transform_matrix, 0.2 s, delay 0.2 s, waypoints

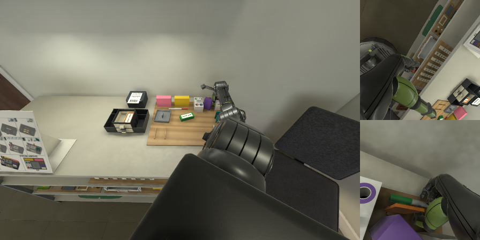R 244 -828 4, -1 6 -100, 24 -97 -6, 7, tips 17 32 106, 18 63 107, 6 43 74, -10 40 66, -22 39 60. L 427 190 206, 28 -93 -24, -11 -28 95, 96, tips 15 12 123, 21 -106 124, 4 -106 125, -13 -107 122, -28 -104 102. Base. Head -58 47. Camera 63 -69 621, 36 -58 -73, -85 -53 0
right matrix: 0.971 0.237 -0.014 0.244 0.238 -0.969 0.062 -0.828 0.001 -0.064 -0.998 0.004; gripper: 0.007; thumb: 0.017 0.032 0.106; index: 0.018 0.063 0.107; middle: 0.006 0.043 0.074; ring: -0.010 0.040 0.066; little: -0.022 0.039 0.060
left matrix: 0.953 -0.109 0.281 0.427 0.242 -0.279 -0.929 0.190 0.180 0.954 -0.240 0.206; gripper: 0.096; thumb: 0.015 0.012 0.123; index: 0.021 -0.106 0.124; middle: 0.004 -0.106 0.125; ring: -0.013 -0.107 0.122; little: -0.028 -0.104 0.102
base: 0.000 0.000 0.000
head: -1.012 0.821

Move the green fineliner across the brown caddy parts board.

right matrix: 0.972 0.236 -0.016 0.243 0.237 -0.969 0.066 -0.828 0.000 -0.068 -0.998 0.002; gripper: 0.001; thumb: 0.017 0.035 0.106; index: 0.018 0.056 0.108; little: -0.021 0.040 0.059
left matrix: 0.953 -0.109 0.281 0.426 0.242 -0.279 -0.929 0.190 0.180 0.954 -0.240 0.207
head: -1.004 0.821
